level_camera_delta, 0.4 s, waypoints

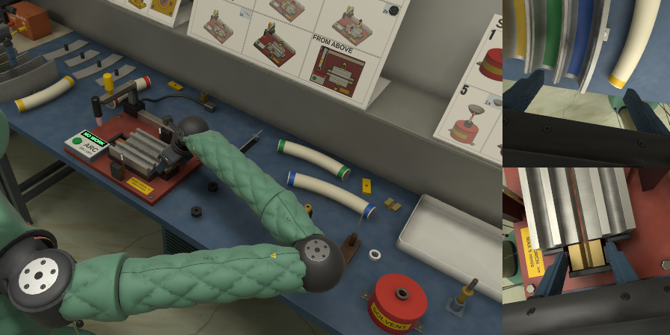R -180 932 997, -41 87 28, 56 0 83, 53. L -787 825 1376, 0 100 0, 80 0 -61, 110. Camera 992, 6 68 73, 100 -8 0

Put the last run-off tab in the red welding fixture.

R513474498500503499499 L500500500500500500500
